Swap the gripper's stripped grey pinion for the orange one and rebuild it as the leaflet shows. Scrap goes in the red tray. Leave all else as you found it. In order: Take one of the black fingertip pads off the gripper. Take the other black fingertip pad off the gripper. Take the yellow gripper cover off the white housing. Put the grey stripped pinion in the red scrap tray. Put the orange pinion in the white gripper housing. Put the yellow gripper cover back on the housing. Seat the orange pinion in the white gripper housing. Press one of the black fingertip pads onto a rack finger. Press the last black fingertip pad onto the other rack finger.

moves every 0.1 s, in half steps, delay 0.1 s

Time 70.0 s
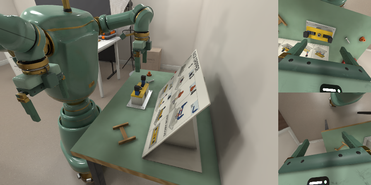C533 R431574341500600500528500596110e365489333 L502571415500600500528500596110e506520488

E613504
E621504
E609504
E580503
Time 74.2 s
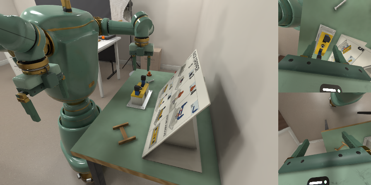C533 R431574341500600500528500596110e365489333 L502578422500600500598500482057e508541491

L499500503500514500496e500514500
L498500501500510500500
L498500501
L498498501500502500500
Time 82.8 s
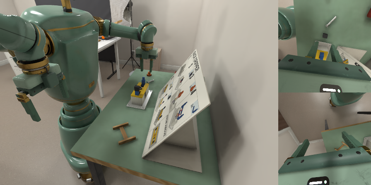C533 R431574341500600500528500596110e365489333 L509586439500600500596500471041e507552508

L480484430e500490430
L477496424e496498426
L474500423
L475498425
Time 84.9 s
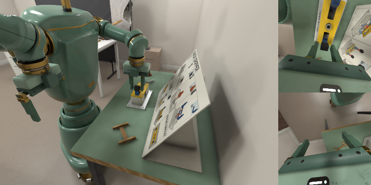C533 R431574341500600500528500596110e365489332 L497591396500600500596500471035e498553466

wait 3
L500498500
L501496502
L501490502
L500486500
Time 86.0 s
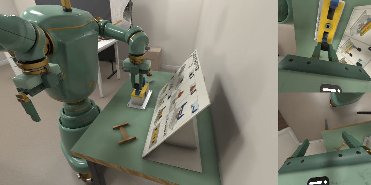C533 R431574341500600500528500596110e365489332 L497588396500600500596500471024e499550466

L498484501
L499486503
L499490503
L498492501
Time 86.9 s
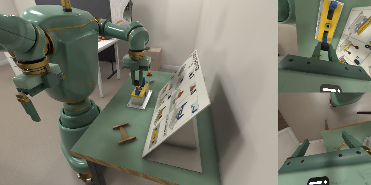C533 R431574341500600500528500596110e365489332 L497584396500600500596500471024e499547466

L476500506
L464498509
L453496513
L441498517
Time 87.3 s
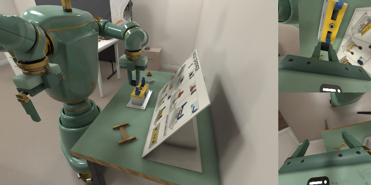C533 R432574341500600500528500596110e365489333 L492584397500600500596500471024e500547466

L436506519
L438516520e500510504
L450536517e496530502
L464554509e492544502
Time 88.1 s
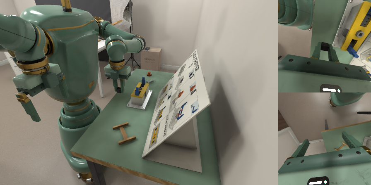C533 R431574341500600500528500596110e365489332 L475599402500600500596500471024e498558468

L498552501
L499542503
L499530503
L498520501
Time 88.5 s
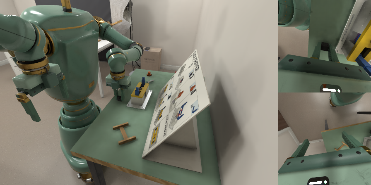C533 R431574341500600500528500596110e365489333 L474611402500600500596500471024e495567470

hold
L498504501
hold
hold
L500504500500500500517
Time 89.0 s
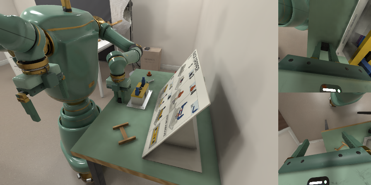C533 R431574341500600500528500596110e365489332 L474613402500600500596500471024e494569470

hold
hold
hold
hold
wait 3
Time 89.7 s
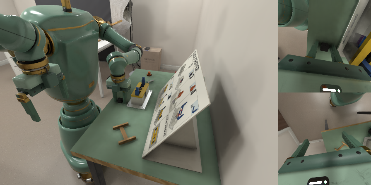C533 R431574341500600500528500596110e365489333 L475614402500600500596500471041e494569470

L497492499
L497484499
L498472501e504486495
L499464503500500500504
L501454506
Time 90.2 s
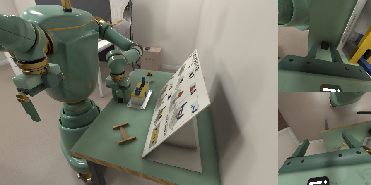C533 R431574341500600500528500596110e365489333 L474611402500600500596500471041e495568470

L506448512500500500512
L516444523
L525444532500500500510
L537446537
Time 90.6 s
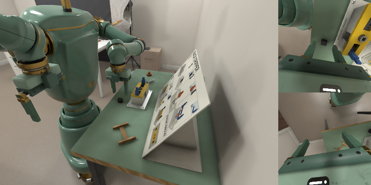C533 R431574341500600500528500596110e365489333 L476600405500600499596499471054e499559471

L545450535502500499510e523466536
L558468522
L568488506501500502500
L570498496
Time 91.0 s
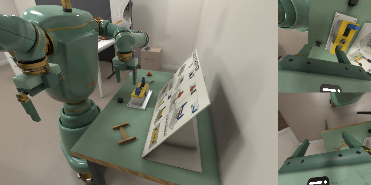C533 R431574341500600500528500596110e365489333 L485590411501600499596499471074e504552478

L564504494
L551518494
L534536496e490538498
L516542496e487542497
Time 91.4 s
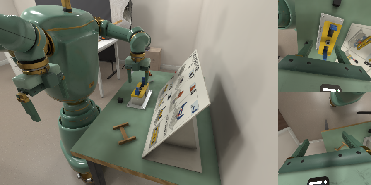C533 R431574341500600500528500596110e365489333 L499592410499600500596501471074e504554479

L504538498e488536499
L497528499
L497518499
L500508500
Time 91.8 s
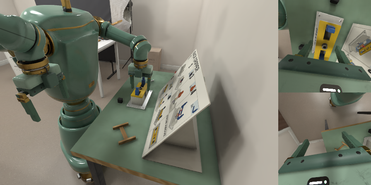C533 R431574341500600500528500596110e365489333 L501600410500600500596500471074e501561479

L500502500
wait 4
L498498501
hold
hold
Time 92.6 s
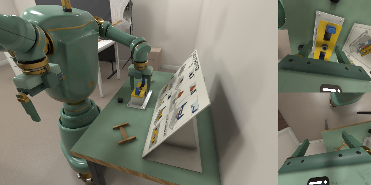C533 R431574341500600500528500596110e365489333 L501601409500600500596500471074e501562479

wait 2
L503498501500500500460
L503498501500500500460
L501500502500500500460
L500500500500500500490
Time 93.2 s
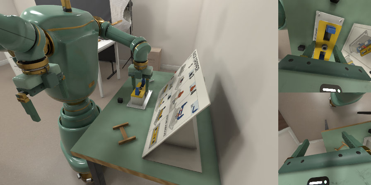C533 R431574341500600500528500596110e365489333 L501601409500600500596500471057e501562479

L500500500500500500490
L500500500500500500490
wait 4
L499498503
L501496502
L501494502
L501490502
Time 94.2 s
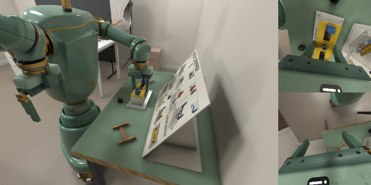C533 R431574341500600500528500596110e365489333 L501601409500600500596500471057e501562479

L501484502
L501478502
L501486502
L500492500
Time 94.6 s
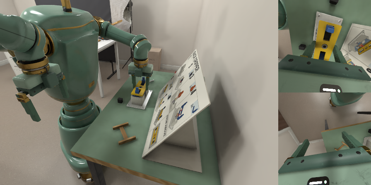C533 R431574341500600500528500596110e365489333 L501598410500600500596500471057e502560479

L500494500
L498494501
L498494501
hold
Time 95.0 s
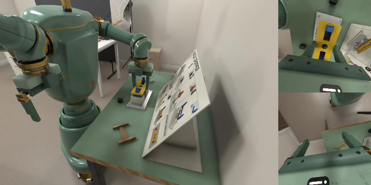C533 R431574341500600500528500596110e365489333 L501597410500600500596500471057e502559479

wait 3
L500498500
L498494501
L498488501
L498484501
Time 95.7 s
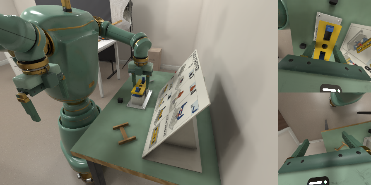C533 R432574341500600500528500596110e365489333 L501596410500600500596500471057e503558479

L500480500
L500478500
L499478503
L499476503
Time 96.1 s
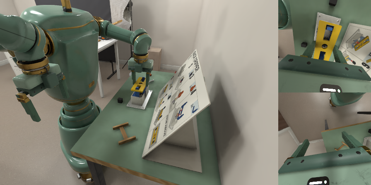C533 R431574341500600500528500596110e365489333 L501592410500600500596500471057e503555479

L499476503
L501478502
L500482500
L500484500
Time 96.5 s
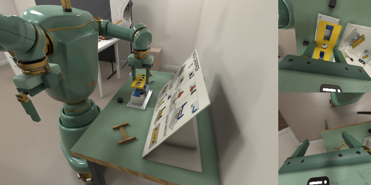C533 R431574341500600500528500596110e365489333 L501587410500600500596500471057e504551479

L498486501e501496497
L498492501
L498496501
hold
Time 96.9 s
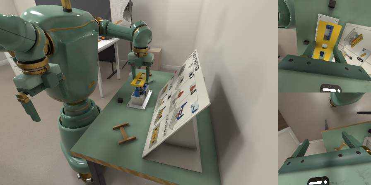C533 R432574341500600500528500596110e365489333 L501585410500600500596500471057e505549479

hold
hold
L498500505
L496498513
L492498524
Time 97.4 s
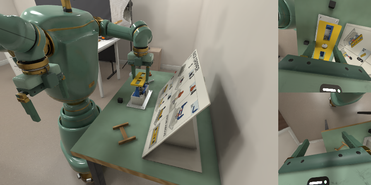C533 R431574341500600500528500596110e365489333 L501585411500600500596500471057e505549479

L488498533
L484498544
L480498553
L476496559
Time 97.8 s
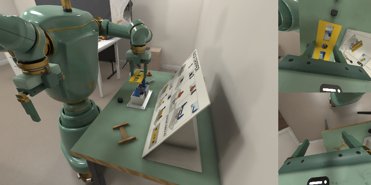C533 R431574341500600500528500596110e365489333 L498585418500600499596499471057e506549486

L474496563e508496554
L474496567e505498558
L476500571e502500562
L476512571
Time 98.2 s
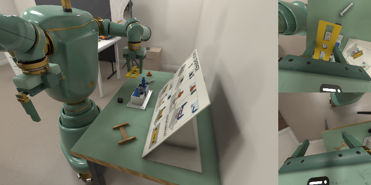C533 R431574341500600500528500596110e365489333 L493585432500600499596499471057e508548498

L474524567
L479542551
L487558531
L492566515e483562515
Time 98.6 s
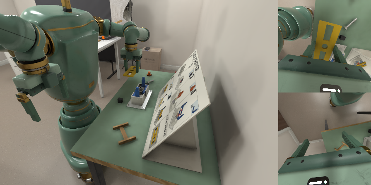C533 R431574341500600500528500596110e365489333 L488591444500600499596500471057e507552511

L496566505
L497560499
L496556497
L496548497
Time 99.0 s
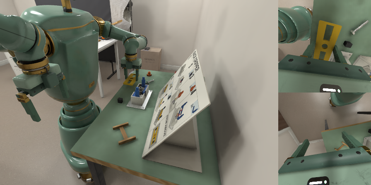C533 R431574341500600500528500596110e365489333 L488605445500600500596500471057e503564513

L497538499
L498528501
L498518501e487522502
L500508500
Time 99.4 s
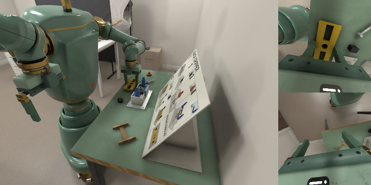C533 R431574341500600500528500596110e365489333 L487613445500600500596500471057e500571514

hold
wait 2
L499500503
L499502503500500500515
L499502503
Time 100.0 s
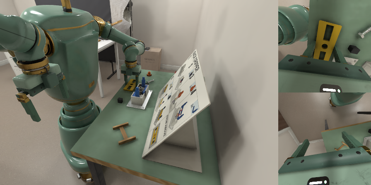C533 R431574341500600500528500596110e365489333 L487614445500600500596500471057e499573514

hold
hold
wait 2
L498494501
L498486501
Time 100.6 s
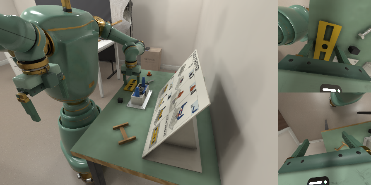C533 R431574341500600500528500596110e365489333 L487614445500600500596500471072e499574514

L500476500
L502464499
L500456500
L499450498500500500495
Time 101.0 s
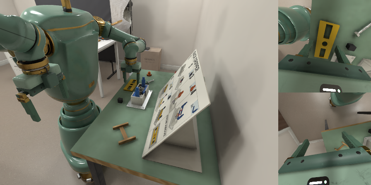C533 R431574341500600500528500596110e365489333 L487608445500600500596500471072e501569514

L498448483
L501450466500500500493e518460457
L499456449e516466443
L496460439500500500493e511468434
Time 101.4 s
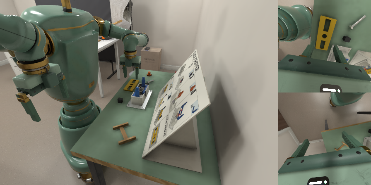C533 R431574341500600500528500596110e365489333 L488598440500600500596500471060e505560509

L499464436
L502468434500500500493
L510470432
L520472434499500498493
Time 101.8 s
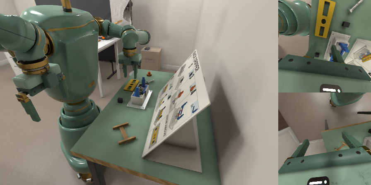C533 R431574341500600500528500596110e365489333 L488590426500600500596500471046e507553495

L533480441e492494450
L542488450497500499495e490504458
L544496459e490508467
L544500467e491510473
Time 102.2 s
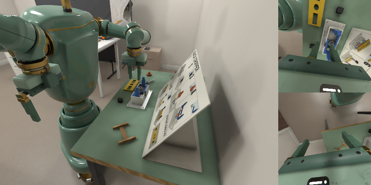C533 R432574341500600500528500596110e365489333 L495587414500600500596500471034e506550483

L533512476
L521520485
L511520495
L504514498
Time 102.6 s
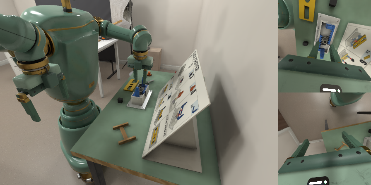C533 R431574341500600500528500596110e365489333 L501590409500600500596500471034e504553479

L500506500
hold
hold
L499502503
L499508503
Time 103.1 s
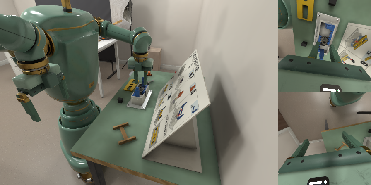C533 R431574341500600500528500596110e365489333 L501591409500600500596499471034e503554479

L501514502
L500518500
L500522500
L497524499
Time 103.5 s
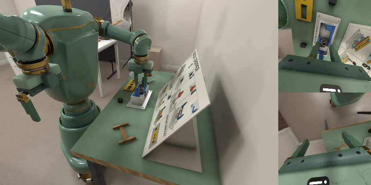C533 R431574341500600500528500596110e365489333 L501594409500600499596499471034e503557479

L497522499
L500520500
L500516500
L498510501
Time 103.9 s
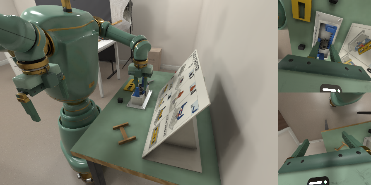C533 R431574341500600500528500596110e365489333 L501599409500600500596499471034e502560479

L498504501
hold
hold
hold
L498500501500500500466
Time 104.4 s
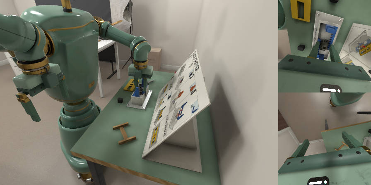C533 R431574341500600500528500596110e365489333 L501600409500600499596499471034e502561479

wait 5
L500498500
hold
L500494500
L500492500
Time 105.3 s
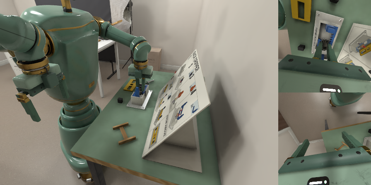C533 R431574341500600500528500596110e365489333 L501600409500600500596500471017e502561479

L498490501
L498490501
L498488501
L499486503e499496498
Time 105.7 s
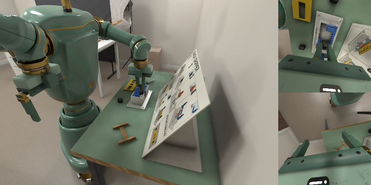C533 R431574341500600500528500596110e365489333 L501598409500600499596499471017e502560479

L499486503
L498488501
L500490500
L500492500
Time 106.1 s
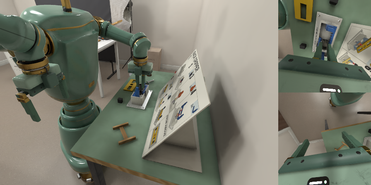C533 R431574341500600500528500596110e365489332 L501596410501600499596499471017e502559479

L500494500
hold
L498496501
hold
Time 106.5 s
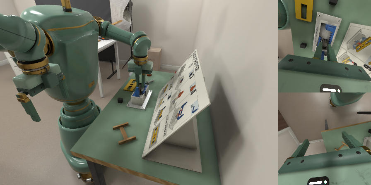C533 R431574341500600500528500596110e365489332 L501595410500600500596499471017e502558479

hold
hold
L500496500
L500490500
L500480500
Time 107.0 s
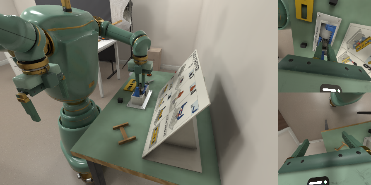C533 R431574341500600500528500596110e365489332 L501594410500600500596499471017e503557479

L498472501
L499464503
L502456504
L506450512
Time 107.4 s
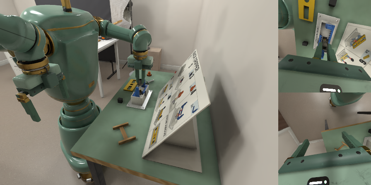C533 R431574341500600500528500596110e365489332 L501588410501600499596499471017e504552479

L512452523
L521464541e514478536
L531480556e514494549
L536492567
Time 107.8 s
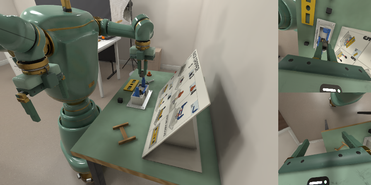C533 R431574341500600500528500596110e365489333 L504579416501600499596499471017e506545483

L539498572
L539504577
L541504580
L542504582
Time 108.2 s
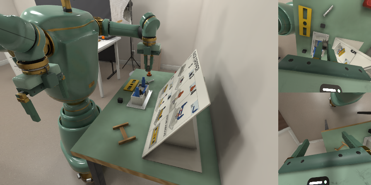C533 R431574341500600500528500596110e365489333 L513579431500600499596499471017e508546498

L544502586
L550504585
L558508578
L569512564
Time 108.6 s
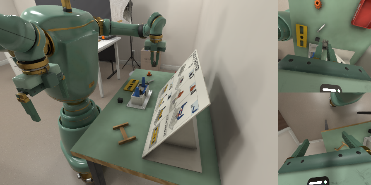C533 R431574341500600500528500596110e365489333 L523580449500600499596499471017e508547514

L579514549
L587516534
L589520524
L589520520
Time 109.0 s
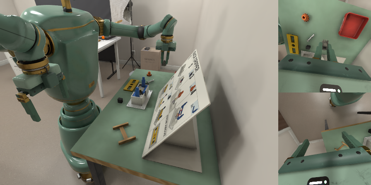C533 R431574341500600500528500596110e365489333 L540583459499600499596501471017e506550518

L587516516
L583516518
L574518518e502512447
L568530515e501510445
